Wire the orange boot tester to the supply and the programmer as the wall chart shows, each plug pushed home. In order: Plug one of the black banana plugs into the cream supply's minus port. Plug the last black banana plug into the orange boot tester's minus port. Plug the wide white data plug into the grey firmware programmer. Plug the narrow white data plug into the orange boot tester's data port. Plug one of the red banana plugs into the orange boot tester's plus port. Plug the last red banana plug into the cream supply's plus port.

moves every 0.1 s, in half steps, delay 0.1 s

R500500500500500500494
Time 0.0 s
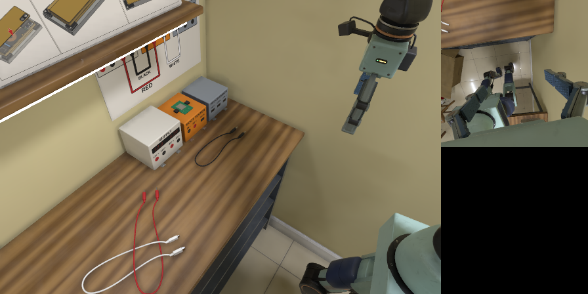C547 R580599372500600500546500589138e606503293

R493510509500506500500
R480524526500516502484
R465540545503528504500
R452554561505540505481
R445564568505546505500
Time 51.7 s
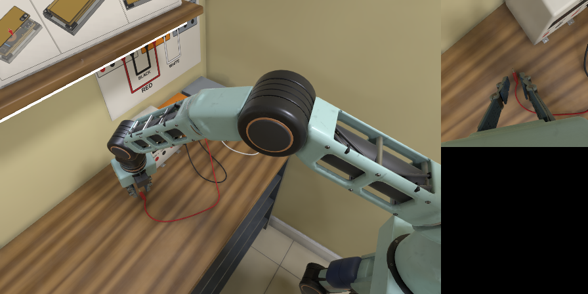C547 R445676368486597520582500557029e523561324

R500534500
R500518500
R500506498
hold
R500504498500500500490
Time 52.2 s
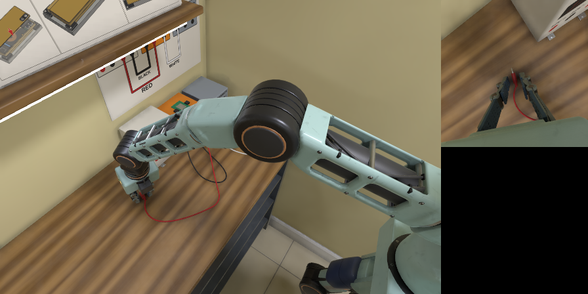C547 R445682368486597520581500559029e521565325

R500504498500500500490
R500504498500500500490
R500504502500500500479
hold
R500502500
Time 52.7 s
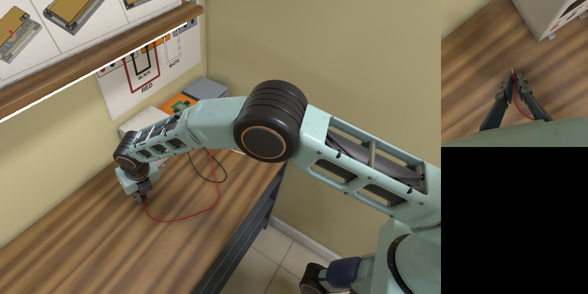C547 R445683368485597520581500559011e521565325

hold
hold
R500498500
R500478500
R500456500
R502442500
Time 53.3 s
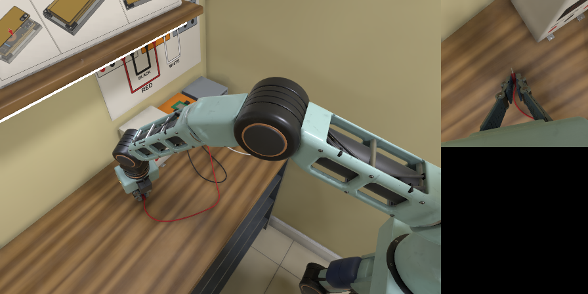C547 R445680368485597520581500559010e522564324

R502448500
R502470500
hold
hold
R517496515500496500500
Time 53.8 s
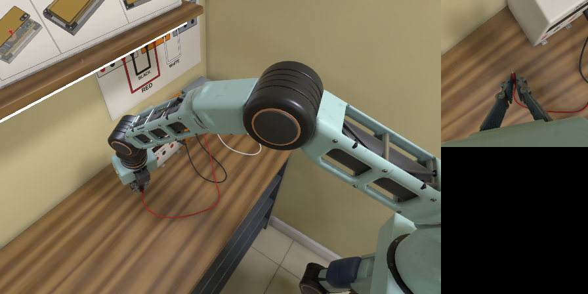C547 R446671368486597520581500559010e524557324

R536492534500490500500
R558490555498484500500
R573490569498482500500
R581486580500480500500
R581484582500478498500
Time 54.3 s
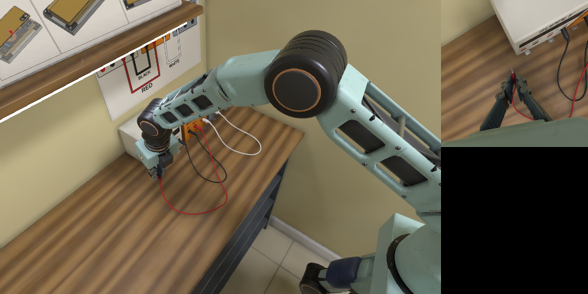C547 R459669381483597518573500568010e532551332

R582486586500476498500
R576494589500478498500
R547516573498484500500
R518536560500490500500
R491534542
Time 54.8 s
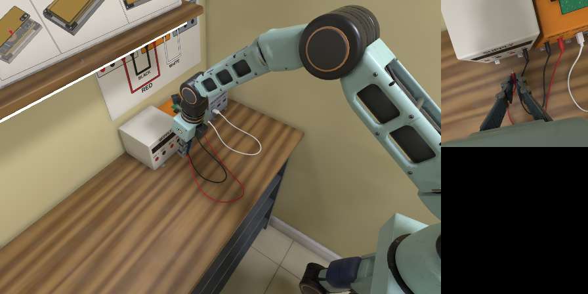C547 R477669403480597514559501581010e547548350

R476518526502498500500
R478506512
R489504506
R496502503
R498500500
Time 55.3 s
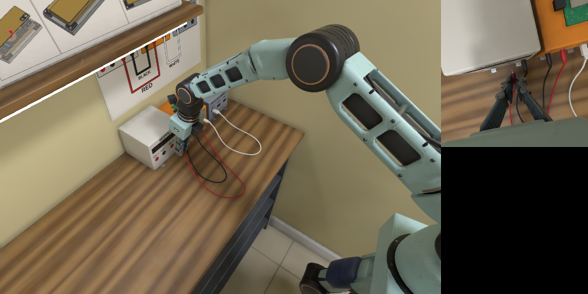C547 R473673408481597514557500582010e544556353

hold
hold
hold
R494498503
R489496508
R487498508
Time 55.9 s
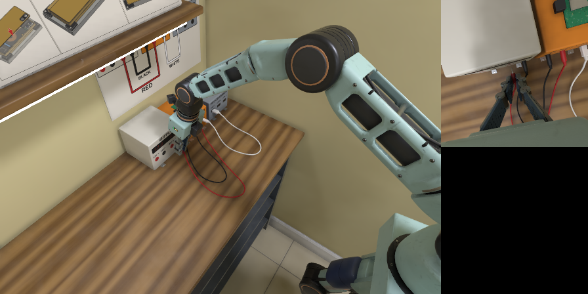C547 R472673408480597514558500582010e544557353

R487500508
R487502508
R485500509500500502500
R486498511
R484498511
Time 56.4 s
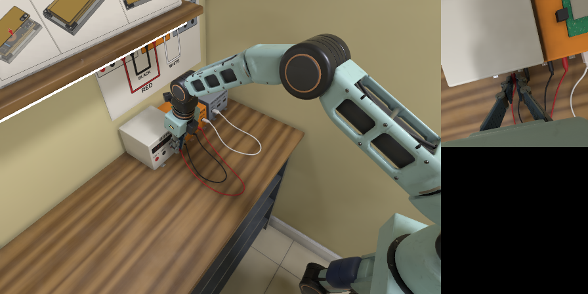C547 R469673410481597514558500582010e542561354

R482498511
R480498512
hold
hold
R492498503
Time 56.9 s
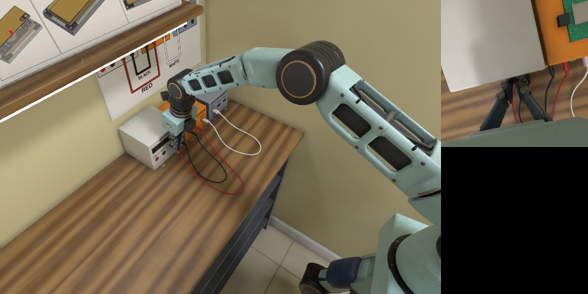C547 R468673411481597513558500582010e541564355

R496498501
R500498498
R503498495
hold
hold
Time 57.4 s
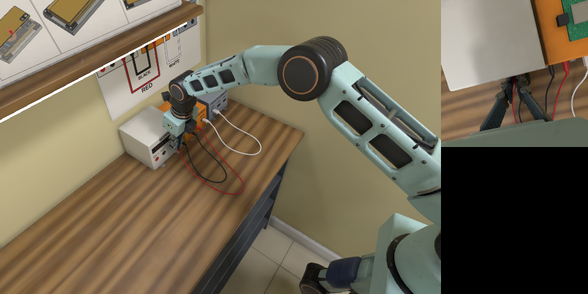C547 R468673411480597515558500582010e542562354

R503498495500500498515
R503498495500500500514
hold
hold
R500498500
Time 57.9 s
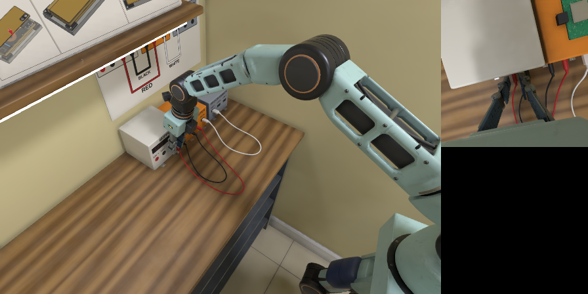C547 R468673411480597515558500582024e542561354

R506476497
R515452495500500500518
R535428500503500506500
R554414507508500511537
R565412511511500514500
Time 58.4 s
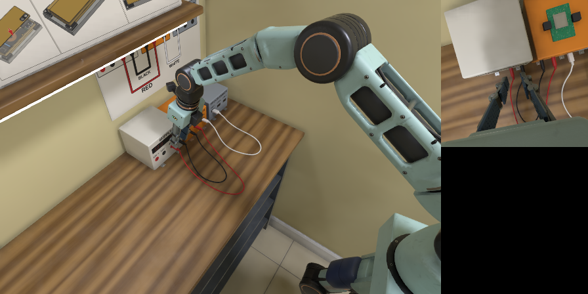C547 R473661411477596517558500582039e547552353

R563422510509500515525
R550442508506500511500
R534460506505500507500
R514482502
R504494499
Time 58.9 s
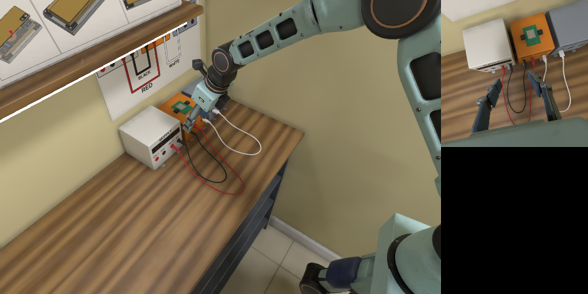C547 R487644413466591524558500582070e564531348

hold
R500500500
hold
hold
hold
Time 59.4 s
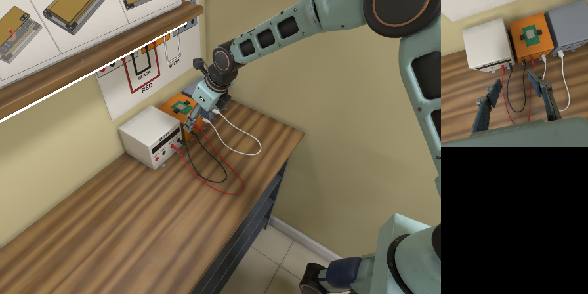C547 R487644413467591524558500582070e564531348

hold
hold
hold
hold
hold
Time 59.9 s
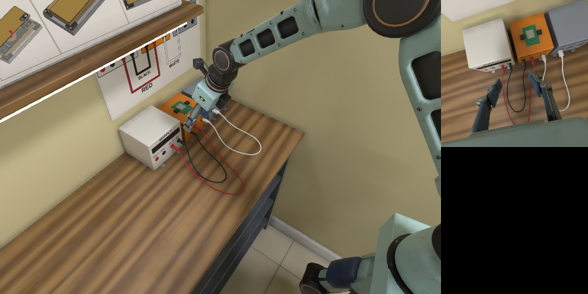C547 R487644413467591524558500582070e564531348

done
